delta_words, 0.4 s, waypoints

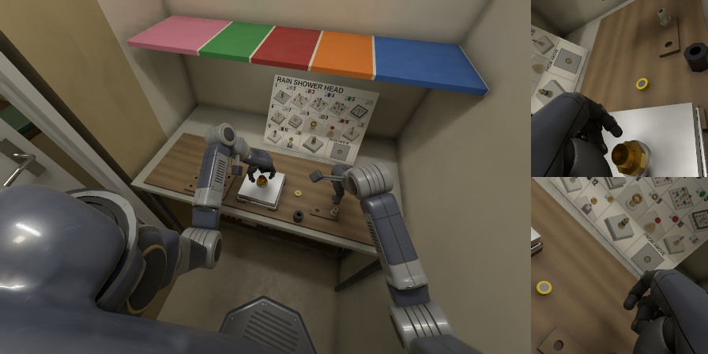R 216 546 363, 1 100 0, 14 0 99, 32, tips 16 14 108, 16 79 109, 6 44 74, -10 40 66, -21 39 60. L -13 599 452, 0 100 0, -97 0 -22, 32, tips 15 -14 124, 15 -79 126, 6 -43 74, -10 -40 66, -22 -39 60. Camera 689, 0 80 61, 100 0 0

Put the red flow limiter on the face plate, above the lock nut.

R right 0 close 1t500500500i500500500m500500499r500500500l500500500 L right 1 up 26 away 1 open 1t500500500m500500500r500500500l500500500
